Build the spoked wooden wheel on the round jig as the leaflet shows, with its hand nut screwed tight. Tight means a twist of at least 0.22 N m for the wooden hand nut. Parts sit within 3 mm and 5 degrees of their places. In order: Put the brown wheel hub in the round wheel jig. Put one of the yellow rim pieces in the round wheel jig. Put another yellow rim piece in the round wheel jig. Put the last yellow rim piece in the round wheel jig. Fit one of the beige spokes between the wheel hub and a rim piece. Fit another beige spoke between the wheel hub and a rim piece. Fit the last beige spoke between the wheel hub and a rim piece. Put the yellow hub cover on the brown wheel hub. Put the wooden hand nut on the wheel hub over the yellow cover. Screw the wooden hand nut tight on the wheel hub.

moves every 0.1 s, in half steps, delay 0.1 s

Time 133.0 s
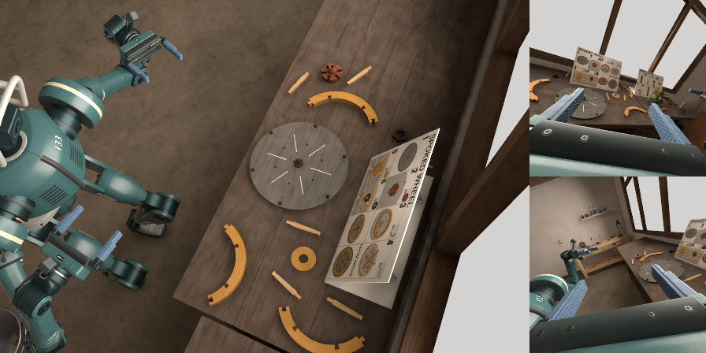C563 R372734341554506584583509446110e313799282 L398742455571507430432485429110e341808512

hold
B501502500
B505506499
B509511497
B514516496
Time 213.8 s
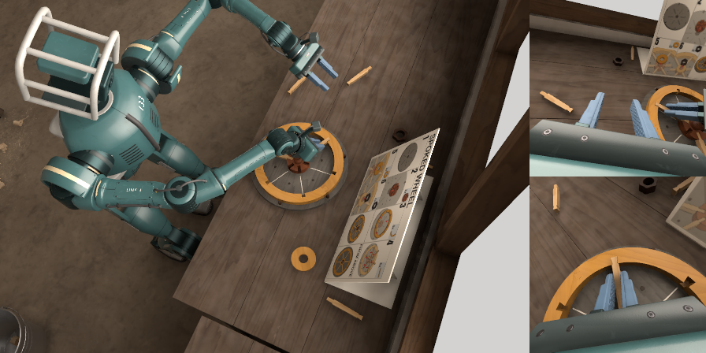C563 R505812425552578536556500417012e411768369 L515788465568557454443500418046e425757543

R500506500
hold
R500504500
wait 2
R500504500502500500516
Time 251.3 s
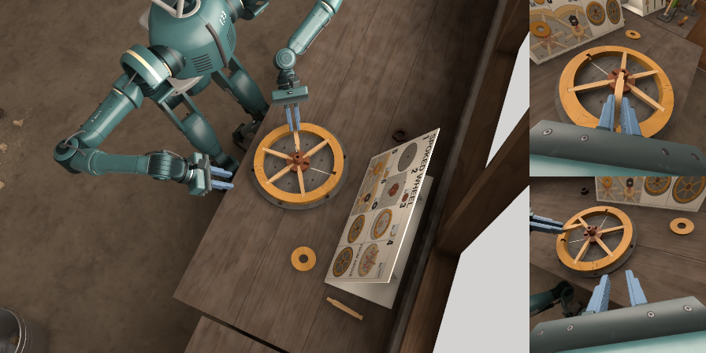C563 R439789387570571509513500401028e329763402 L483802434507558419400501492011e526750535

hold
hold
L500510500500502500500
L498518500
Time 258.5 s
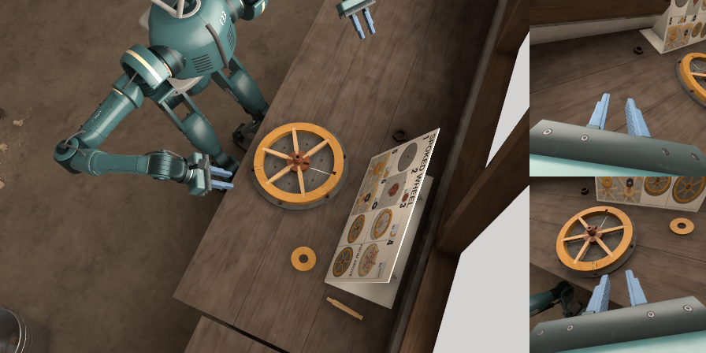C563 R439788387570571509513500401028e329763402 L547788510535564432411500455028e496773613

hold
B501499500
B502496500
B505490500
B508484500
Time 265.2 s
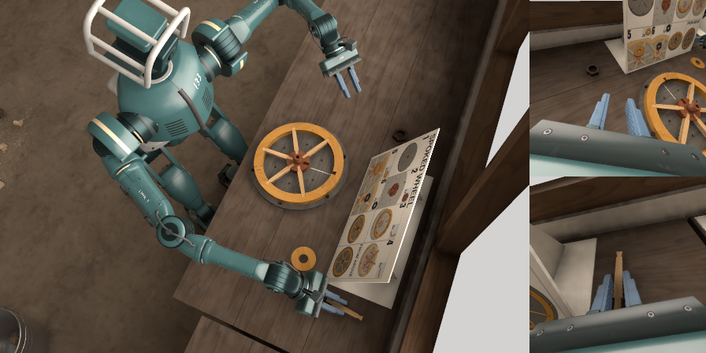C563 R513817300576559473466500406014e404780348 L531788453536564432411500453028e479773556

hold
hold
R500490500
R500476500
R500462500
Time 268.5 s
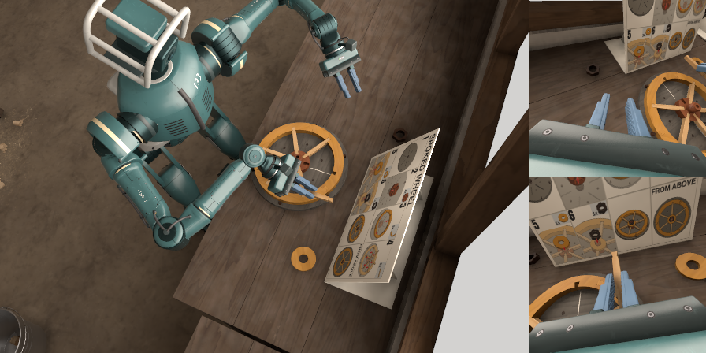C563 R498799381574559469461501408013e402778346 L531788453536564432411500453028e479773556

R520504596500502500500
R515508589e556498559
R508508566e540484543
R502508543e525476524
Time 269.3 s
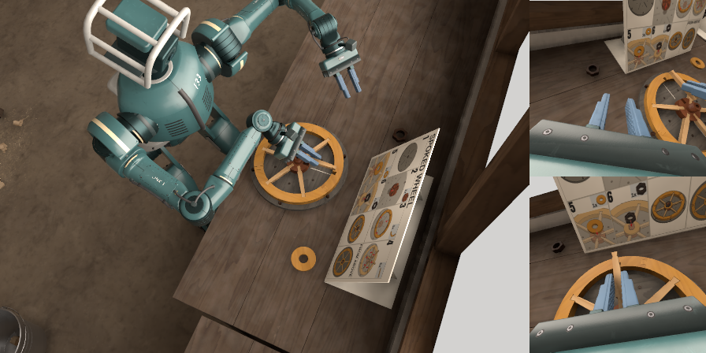C563 R502801405574559468459501409013e419775362 L531788453536564432411500453028e479773556

R500510500500500498500
R500520500501498496500
R500526500e495504495
R500528500e499488496
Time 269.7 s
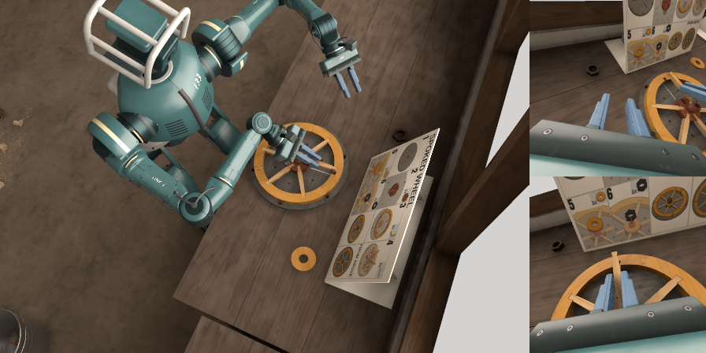C563 R502804405575558469460502408013e419776361 L531788453536564432411500453028e479773556

R500524500e500490498
R500518500
R500510500
R500506500
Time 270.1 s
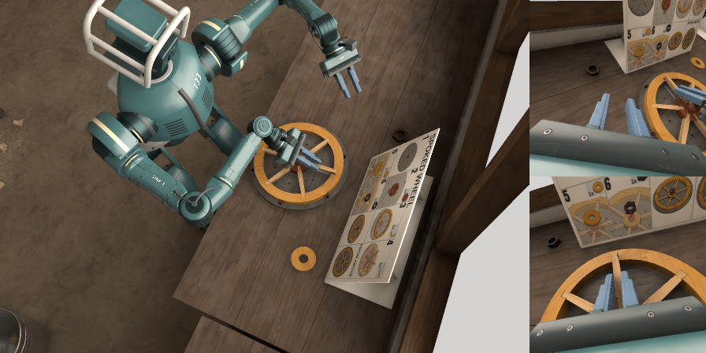C563 R502809405575558469460502408013e418775361 L531788453536564432411500454028e479773556

hold
R500502500
hold
R498502500
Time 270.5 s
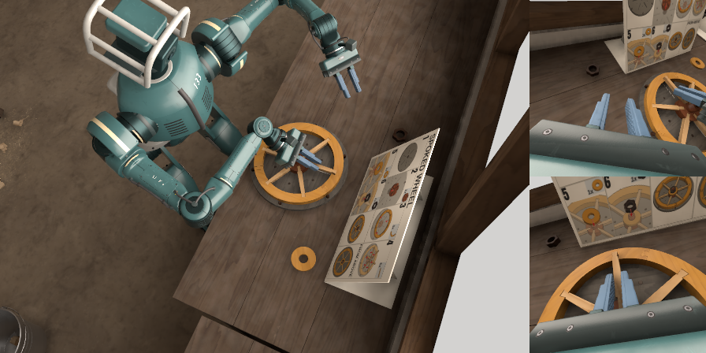C563 R503809405575558469460502408013e418775361 L531788453536564432411500453028e479773556

hold
R500502498
hold
R502502498
R502504500
hold
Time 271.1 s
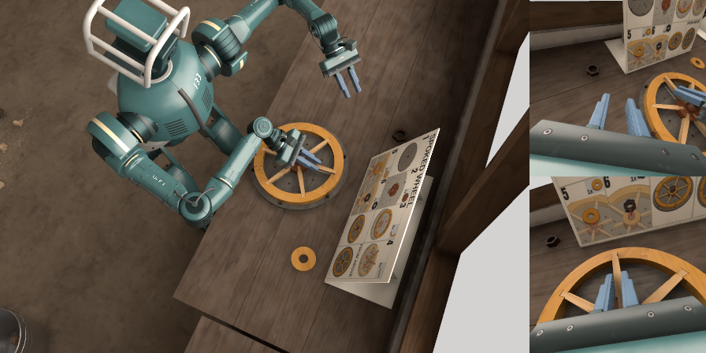C563 R502809405575558469460502408013e418776361 L531788453536564432411500453028e479773556

R500502500
R498502500
R498506500
R500508500
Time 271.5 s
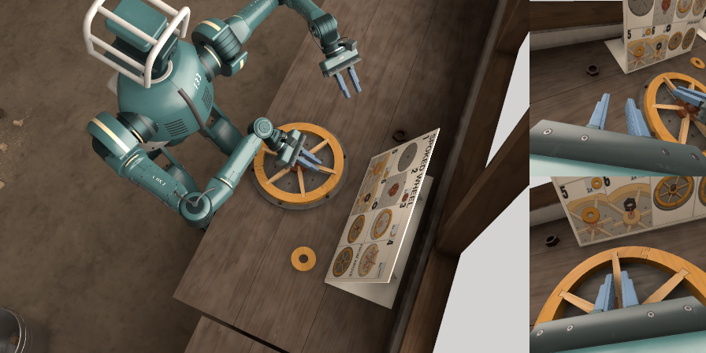C563 R502810405575558469460502408013e418776361 L531788453536564432411500453028e479773556

R500510498
R500510500
R500508500
R500508500
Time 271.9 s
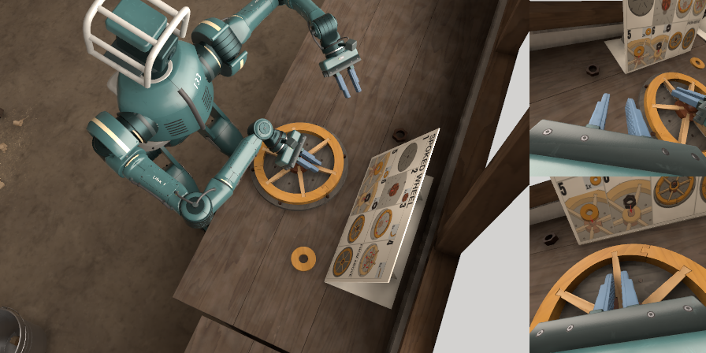C563 R502812405575558469460502408013e418777361 L531788453536564432411500453028e479773556

hold
R500506500
hold
hold
R500506500500500500515
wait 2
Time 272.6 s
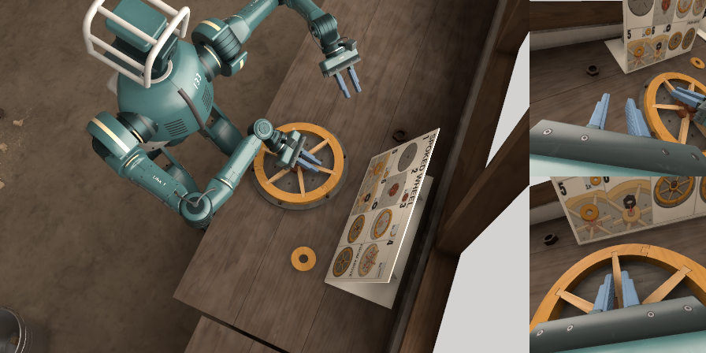C563 R502812405575558468460502408019e418777361 L531788453536564432411500453028e479773556

hold
R500492500
R500480500
R500460500
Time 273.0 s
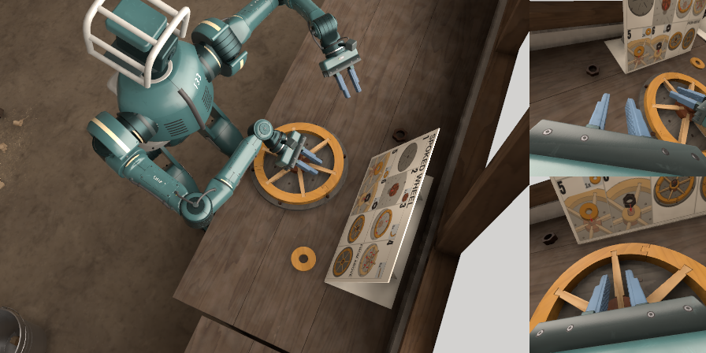C563 R502812405575558468460502408028e418777361 L531788453536564432411500453028e479773556

R500440500
R500440500
R500460500
R500482500
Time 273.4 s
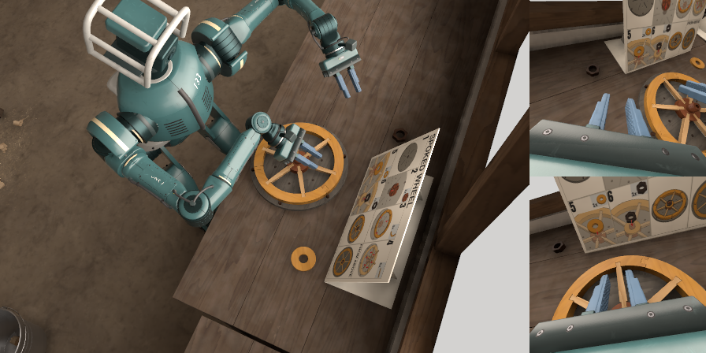C563 R502801405575558468460502408028e419772361 L531788453536564432411500454028e479773556

hold
hold
hold
R498502486500500502540
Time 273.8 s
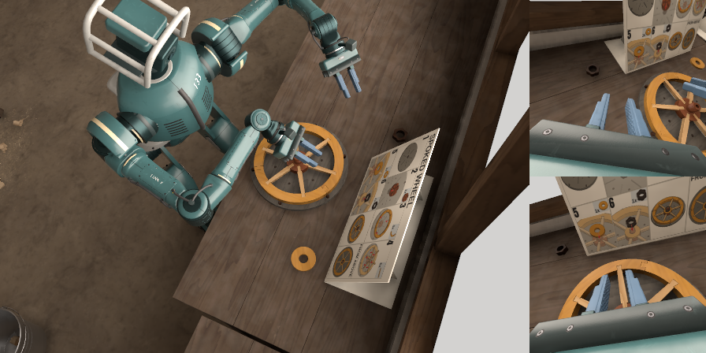C563 R502799405575558469460502408028e419771361 L531788453536564432411500453028e479773556

R493506467500500502540
R489508442500500500540
R484512423500500500540e451500448
R481514410500502500540e444496445
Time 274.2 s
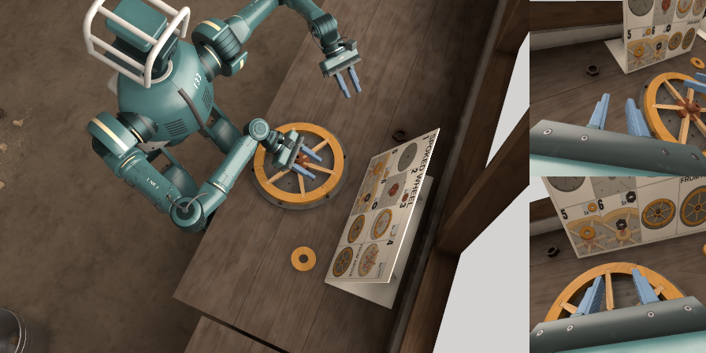C563 R501800396575558468460501408053e415771356 L531788453536564432411500454028e479773556

R480512404500502500538
R481512402
R481512402
R481510402
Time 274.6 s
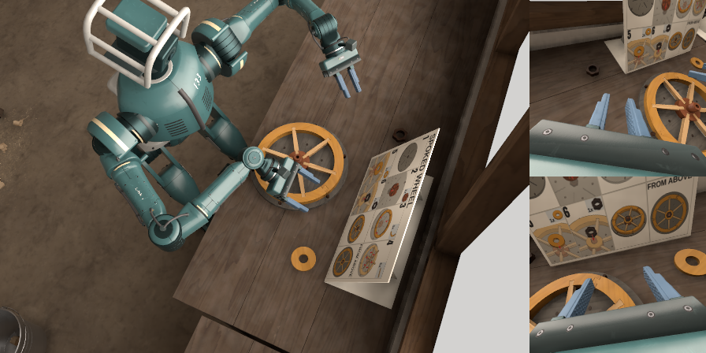C563 R496803375575558468459501409089e401771344 L531788453536564432411500454028e479773556

R483508402500502500500
R483508400e438492470
R483508402
R482508404
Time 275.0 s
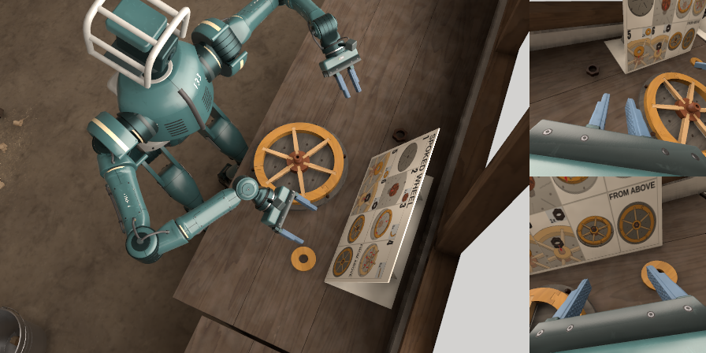C563 R492805353575558467459501409095e387771336 L531788453536564432411500454028e479773556

R483510414500502502500
R488510435
R492508458
R497506479
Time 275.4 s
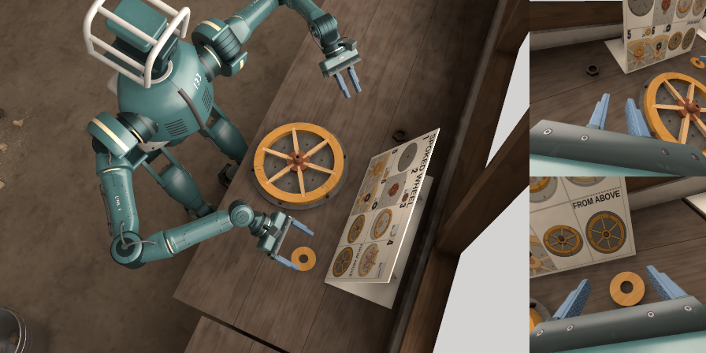C563 R489807337574558466458500409095e377771333 L531788453536564432411500454028e479773556

R499502494
hold
hold
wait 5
R502512502
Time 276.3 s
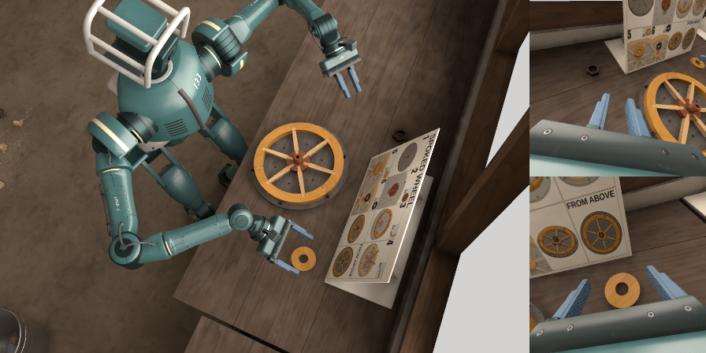C563 R489807335574558466458500409095e376771333 L531788453536564432411500453028e479773556

R502526502
R500538500
R500538500e500516502
R500532500e502510502
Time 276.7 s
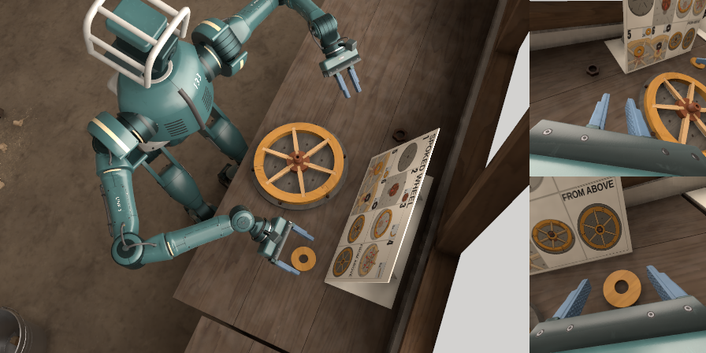C563 R489812336574558466458500409095e377774333 L531788453536564432411500453028e479773556

R500520500
R500512500
R500506500
R500502500
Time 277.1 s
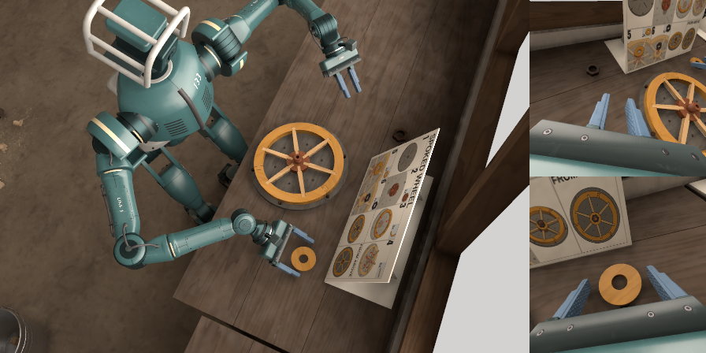C563 R489817336574558466458500409095e377776334 L531788453536564432411500454028e479773556

R500500500500500500460
R500500500500500500460
R500500500500500500460
R500500500500500500460
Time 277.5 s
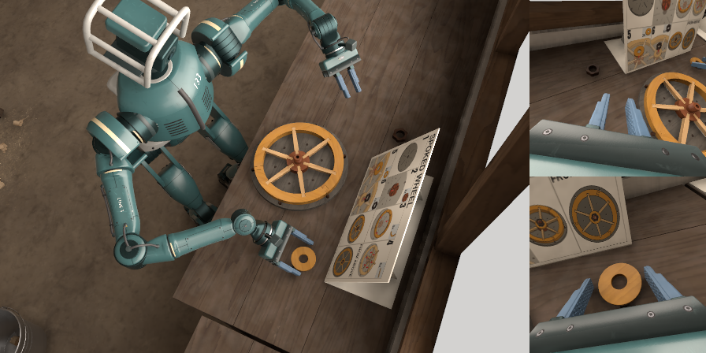C563 R489817336574558466458500409082e377776334 L531788453536564432411500454028e479773556

R500500500500500500460
R500500500500500500490
R500498500500500500490
R500488500500500500490
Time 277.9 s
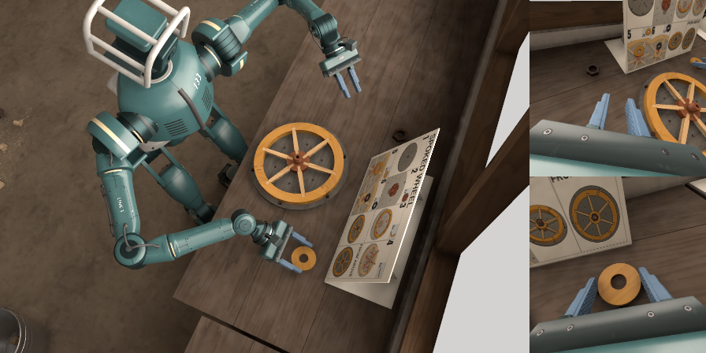C563 R489817336574558466458500409070e377776334 L531788453536564432411500453028e479773556

R500476500
R500462500
R500456500
R500466500
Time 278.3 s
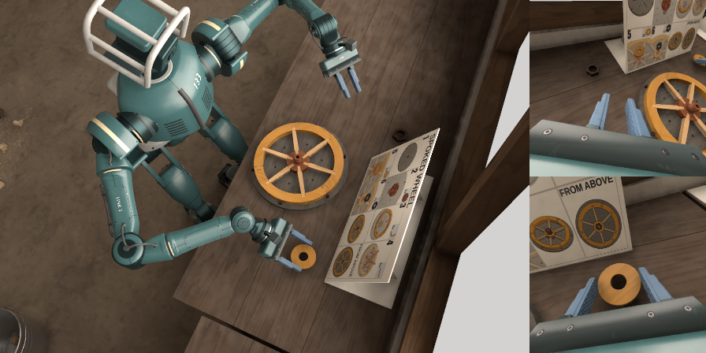C563 R489811336574558466458501409070e377774333 L531788453536564432411500453028e479773556

R500480500
hold
hold
hold
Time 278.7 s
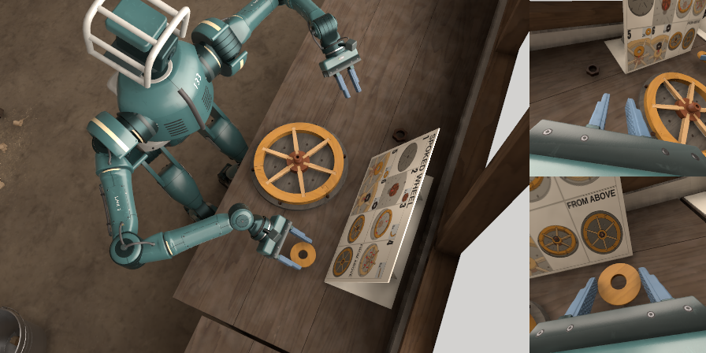C563 R489807336574558466458500409070e377772333 L531788453536564432411500453028e479773556

R500498516
R498498536
R498496562e519498505
R499494587e531500509
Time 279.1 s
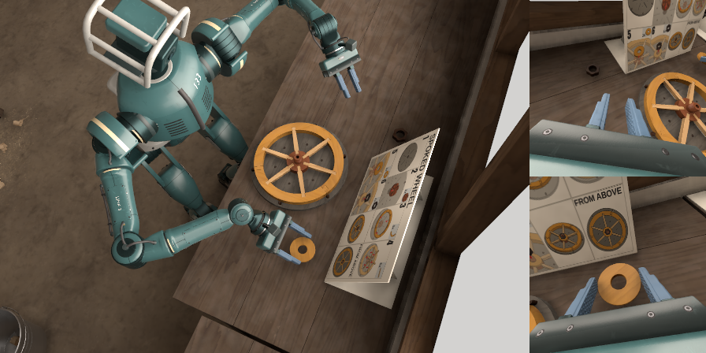C563 R489807341574558466458500409070e378772333 L531788453536564432411500453028e479773556

R499490601e544502515
R498492607e550502518
R498492607e555502523
R497492609e561502528
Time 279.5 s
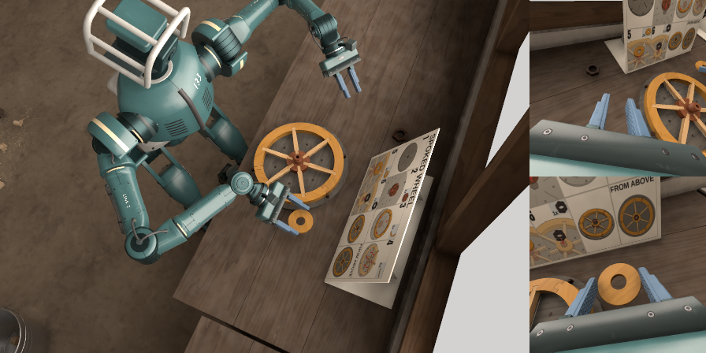C563 R488805363574558466458501409070e386772336 L531788453536564432411500453028e479773556

R498490607
R500490607
R502488608
R502488606
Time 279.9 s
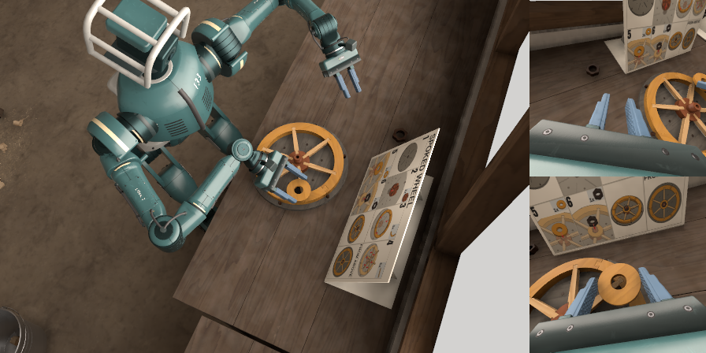C563 R488803387574559466458501409070e401773344 L531788453536564432411500453028e479773556

R502488604e570486559
R502488593e564466560
R501490571e546464545
R499492544500498500500e526470528
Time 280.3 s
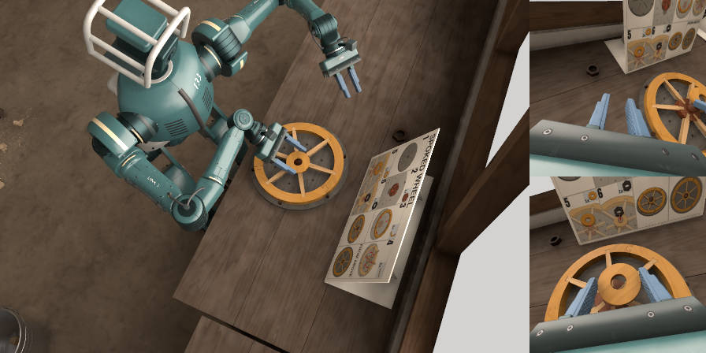C563 R489800408574559466458501409070e416770357 L531788453536564432411500453028e479773556

R499496520e512480514
Re503494505
hold
hold
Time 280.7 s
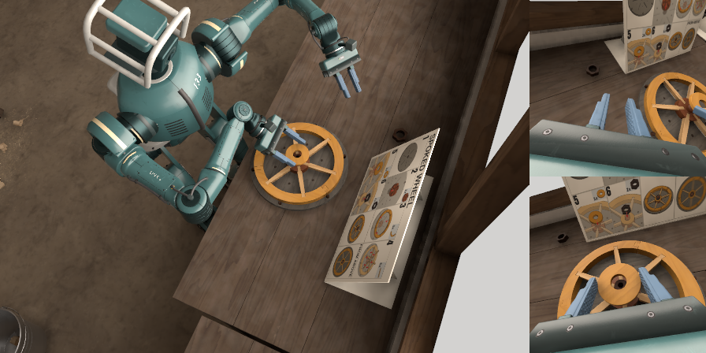C563 R488800412574559467459501409070e419766361 L531788453536564432411500453028e479773556

hold
R502500500
R500502500
R500508502
R500512500
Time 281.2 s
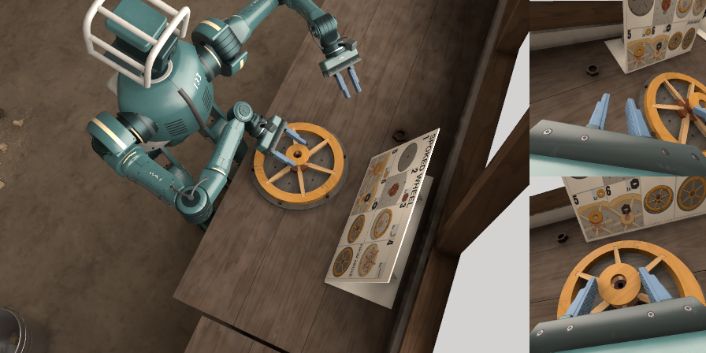C563 R488800412574559467459501409070e419766361 L531788453536564432411500454028e479773556

R500510500
R500506500
R500506500
R500508500
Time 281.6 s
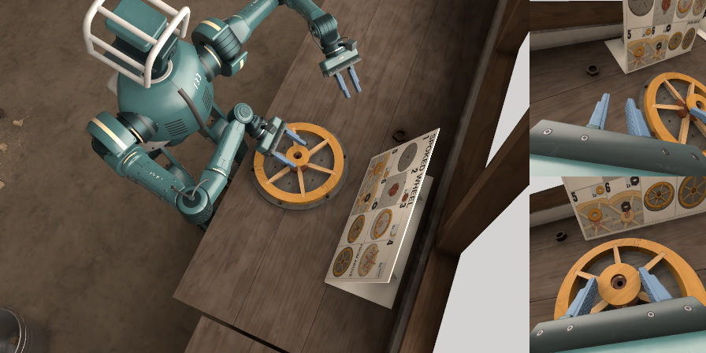C563 R489802412574558467459501409070e419767361 L531788453536564432411500453028e479773556

R500508500
R500510500
R500514500
R500514500
